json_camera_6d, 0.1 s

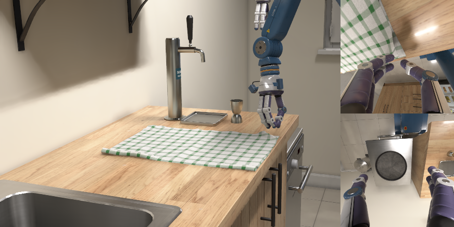R 380 -360 1932, 4 97 23, -41 23 -89, 126, tips 0 -75 146, 12 74 147, -12 74 147. L 322 29 1471, 7 100 -7, 77 -1 63, 13, tips 0 15 145, 12 -14 147, -12 -14 147. Camera 1340, -4 -97 -23
{"right": {"position": [0.380, -0.360, 1.932], "rotation": [0.913, 0.060, -0.402, -0.405, 0.228, -0.886], "gripper": 0.126, "thumb": [0.000, -0.075, 0.146], "index": [0.012, 0.074, 0.147], "middle": [-0.012, 0.074, 0.147]}, "left": {"position": [0.322, 0.029, 1.471], "rotation": [-0.628, 0.097, 0.772, 0.775, -0.011, 0.632], "gripper": 0.013, "thumb": [0.000, 0.015, 0.145], "index": [0.012, -0.014, 0.147], "middle": [-0.012, -0.014, 0.147]}}

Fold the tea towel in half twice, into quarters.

{"right": {"position": [0.379, -0.360, 1.930], "rotation": [0.913, 0.060, -0.402, -0.405, 0.228, -0.885], "gripper": 0.126, "thumb": [0.000, -0.075, 0.146], "index": [0.012, 0.074, 0.147], "middle": [-0.012, 0.074, 0.147]}, "left": {"position": [0.321, 0.030, 1.472], "rotation": [-0.626, 0.087, 0.775, 0.776, -0.025, 0.630], "gripper": 0.013, "thumb": [0.000, 0.015, 0.145], "index": [0.012, -0.014, 0.147], "middle": [-0.012, -0.015, 0.147]}}
